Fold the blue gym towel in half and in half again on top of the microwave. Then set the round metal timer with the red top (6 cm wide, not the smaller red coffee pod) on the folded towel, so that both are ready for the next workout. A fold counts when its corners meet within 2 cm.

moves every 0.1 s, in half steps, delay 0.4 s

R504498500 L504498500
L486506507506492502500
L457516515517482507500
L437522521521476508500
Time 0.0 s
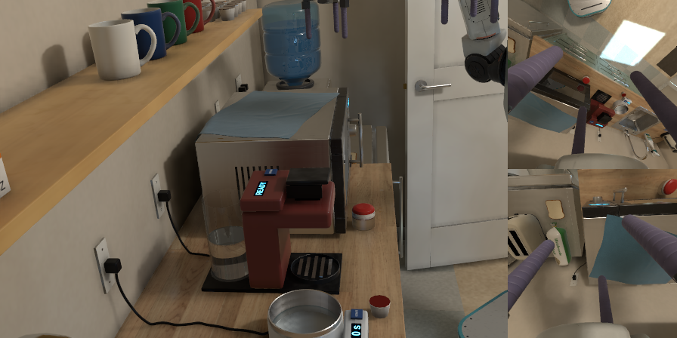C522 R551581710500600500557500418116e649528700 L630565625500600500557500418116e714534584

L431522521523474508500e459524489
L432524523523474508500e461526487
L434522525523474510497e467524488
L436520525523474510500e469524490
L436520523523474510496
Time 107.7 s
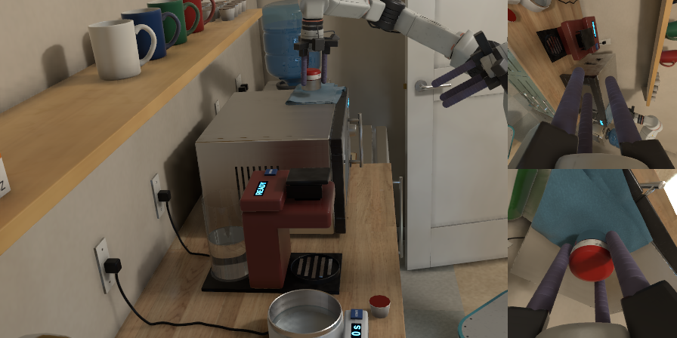C522 R533613694492600502598508482061e607573760 L588589550413547516454412509040e733600526

R506496502
hold
R506494500
hold
hold
hold
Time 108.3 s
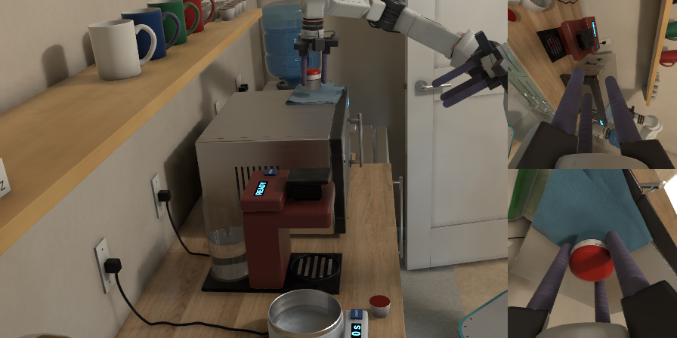C522 R533613693492600502598508482061e607573760 L589589550413547516454412509040e733600526

R504510500
R504522500
R502522502
R502518500
R504512500
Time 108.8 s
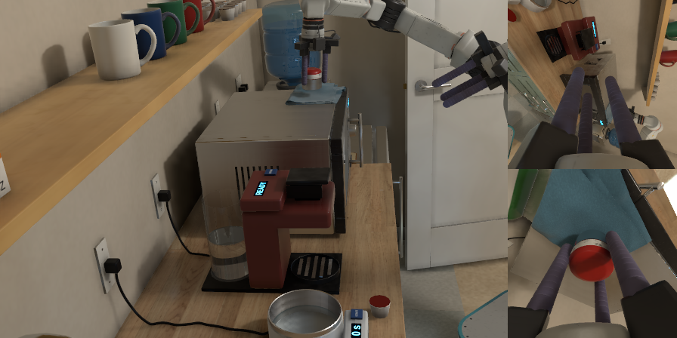C522 R533613693492600502598509482061e607574760 L589589550413547516454412509040e733600526

R504506500
R504502500
R504502502
hold
hold
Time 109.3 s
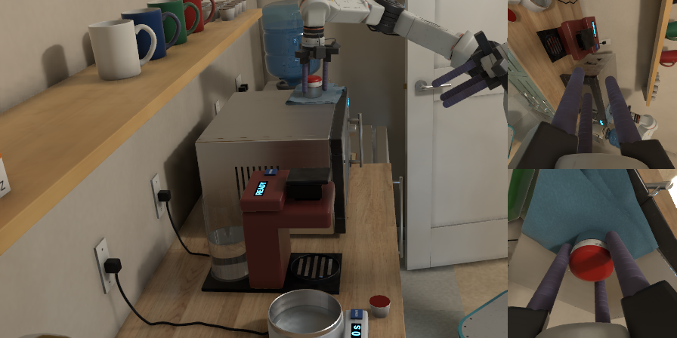C522 R533619693492600502598509482061e606576761 L589589550413547516454412509040e733600526

R504500500500500500510
R504498500500500500526
hold
R502496502
hold
R504496500
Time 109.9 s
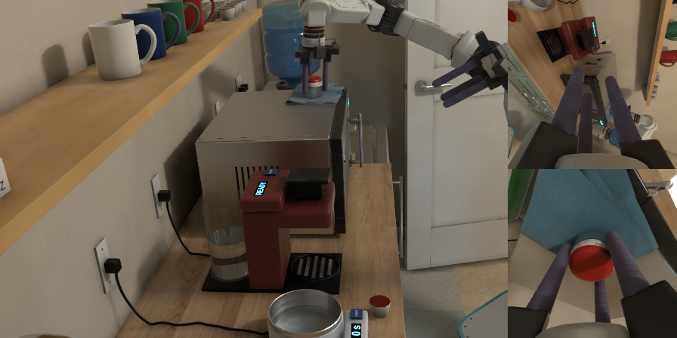C522 R533619693492600501598508482062e606576761 L589589550413547516454412509040e733600526

R504496500
R504492500
R506474500
R508452499
R508436499
R512428499
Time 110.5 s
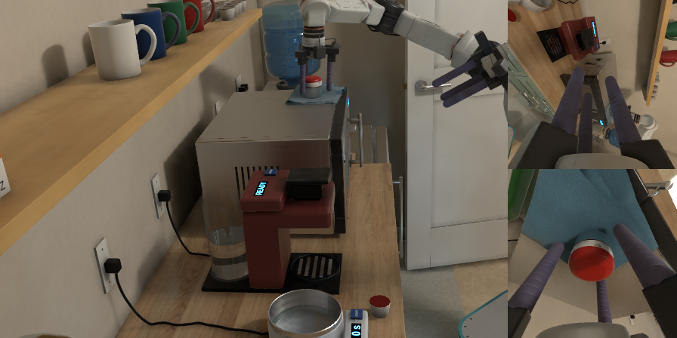C522 R533618693492600502598508482087e606576761 L589589550413547516454412509040e733600526

R526428496
R544434493
R567458489
R589482483
R597492483
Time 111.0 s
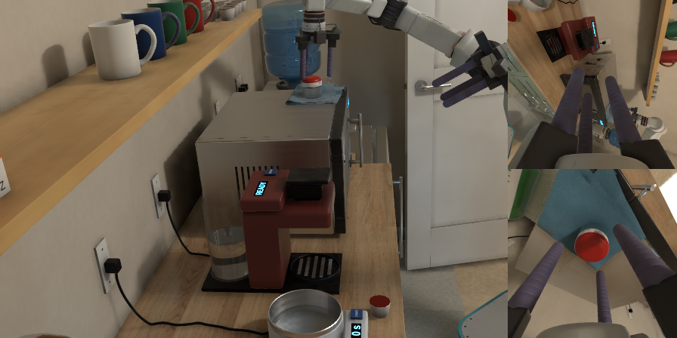C522 R535603693492600501598508482087e609568758 L589589550413547516454412509040e733600526

R599494483
R599494483
R599494482
R601494482
R593496483
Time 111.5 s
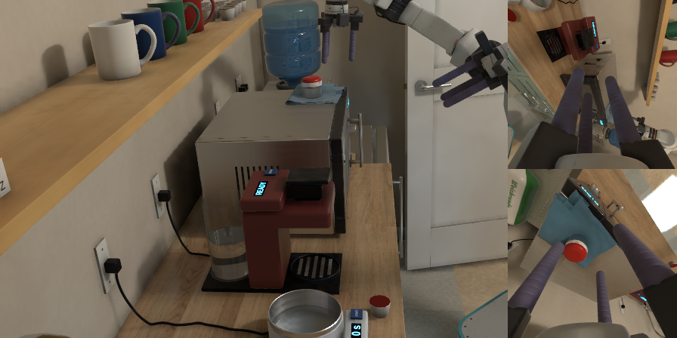C522 R556596689491600502598509482087e615567765 L589589550413547516454412509040e733600526

R557496490
R522498498
hold
hold
hold
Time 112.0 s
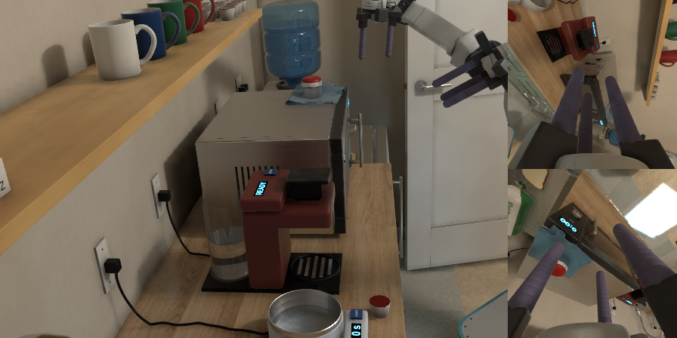C522 R581594684490600502598510482087e617568769 L589589550413547516454412509040e733600526

hold
hold
hold
hold
hold
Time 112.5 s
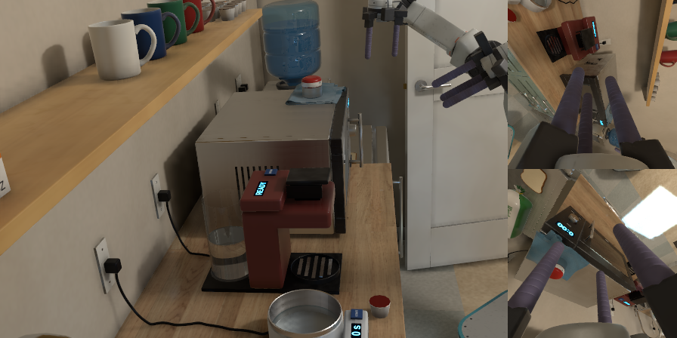C522 R582594684492600502598509482087e617568769 L589589550413547516454412509040e733600526

hold
hold
hold
hold
hold
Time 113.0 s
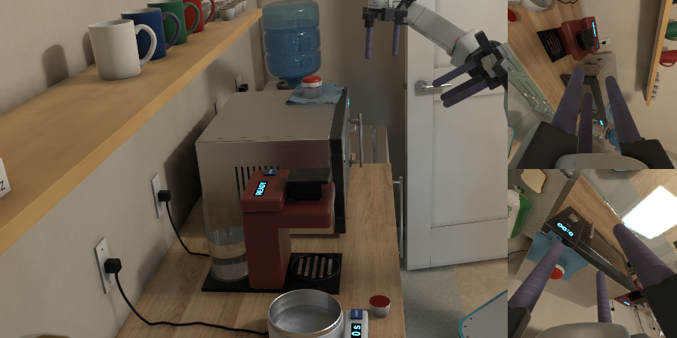C522 R582594684492600502598508482087e617568769 L589589550413547516454412509040e733600526

hold
hold
hold
hold
hold
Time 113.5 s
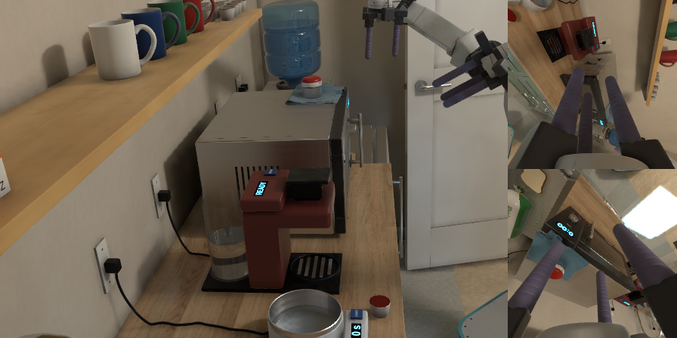C522 R582594684492600502598508482087e617568769 L589589550413547516454412509040e733600526

done
